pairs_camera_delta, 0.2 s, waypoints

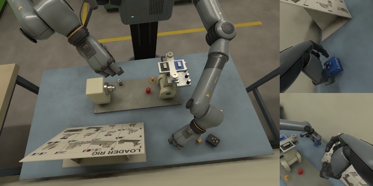R -83 -93 486, 39 21 90, 43 82 -38, 17, tips 17 23 107, 26 69 109, 6 44 75, -13 40 66. L 190 233 666, 11 60 79, 90 -40 19, 37, tips 17 -10 123, 27 -83 125, 6 -44 75, -13 -40 66. Base. Camera 752, -5 -39 -92

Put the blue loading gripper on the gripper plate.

R: grip=-1 thumb thumb_x=+0 thumb_y=+0 thumb_z=+0 index index_x=+0 index_y=+0 index_z=+0 middle middle_x=+0 middle_y=+0 middle_z=-1 ring ring_x=+0 ring_y=+0 ring_z=+0 | L: position x=+0 y=+3 z=+7 rotation rx=+0.0 ry=+0.0 rz=-0.1 grip=-1 thumb thumb_x=+0 thumb_y=+0 thumb_z=+0 index index_x=+0 index_y=+0 index_z=+0 middle middle_x=+0 middle_y=+0 middle_z=-1 ring ring_x=+0 ring_y=+0 ring_z=+0
